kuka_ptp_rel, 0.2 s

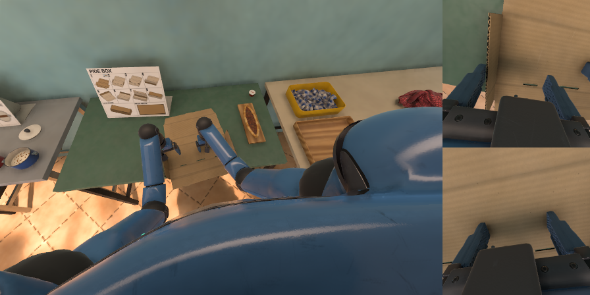R joints -18 18 82 0 -100 19, 521 -76 15, 0 0 -100, -2 -100 0, 94. L joints -8 15 96 5 -110 8, 512 140 70, 0 -8 -100, -2 -100 8, 94. Torso joints 692. Base. Camera 89 -20 800, 46 -15 -88, -31 -95 0

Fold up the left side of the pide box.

R: GRIP(94.0)
L: PTP_REL {A1 0.03, A2 -0.81, A3 2.86, A4 -2.54, A5 -2.50, A6 -0.86}
